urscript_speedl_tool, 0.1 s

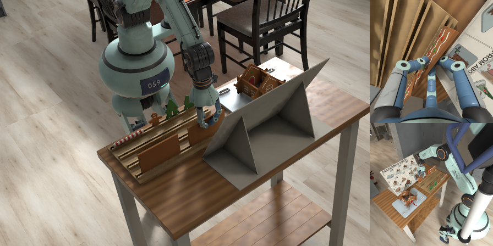R -48 991 1240, 0 100 0, 57 0 -82, 11, tips 0 -13 147, 11 7 147, -11 7 147. Base. Camera 1080, -8 62 78, 99 12 0

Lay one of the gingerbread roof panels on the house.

speedl(in_tool([0.018, -0.028, -0.096, 0.12, 0.02, -0.09]), a=5)
rq_move(240)
set_thumb([0.000, 0.000, 0.000])
set_index([-0.022, -0.004, -0.007])
set_middle([0.000, 0.000, 0.000])
set_base([0.000, 0.000, 0.00])
